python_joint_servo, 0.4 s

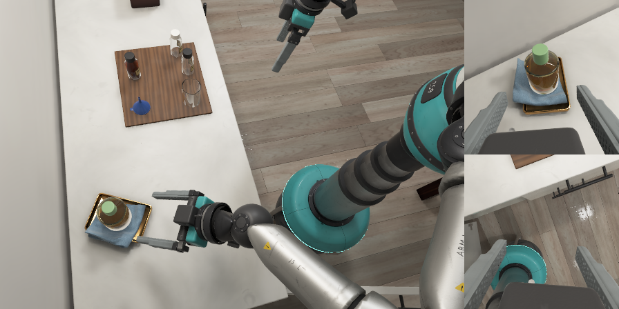R joints 98 18 -87 100 -89 91 -117, 394 31 214, 13 4 -99, 34 -94 0, 80. L joints 42 97 -69 112 23 -32 80, 430 477 125, 75 24 -61, 30 -95 0, 80. Torso joints 235. Camera 283 554 765, 12 -40 -91, -86 -50 11
right.servo_j([1.703, 0.312, -1.514, 1.750, -1.552, 1.583, -2.051])
right.gripper.move(0.080)
left.servo_j([0.731, 1.684, -1.204, 1.962, 0.406, -0.560, 1.401])
left.gripper.move(0.080)
torso.move(0.235)

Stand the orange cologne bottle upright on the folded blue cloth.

finish()
